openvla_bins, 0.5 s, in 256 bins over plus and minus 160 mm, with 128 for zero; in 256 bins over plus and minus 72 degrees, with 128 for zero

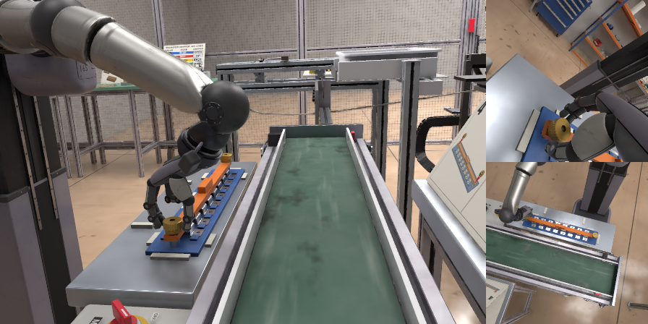R -107 92 638, 6 96 27, -88 -8 47, 36, tips 12 15 104, 20 64 106, 6 64 105, -8 34 55. Base. Camera 1138, -5 -96 -26

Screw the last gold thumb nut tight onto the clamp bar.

128 128 127 122 29 101 114 128 128 128 128 128 128 128 128 128 128 128 128 128 128 128
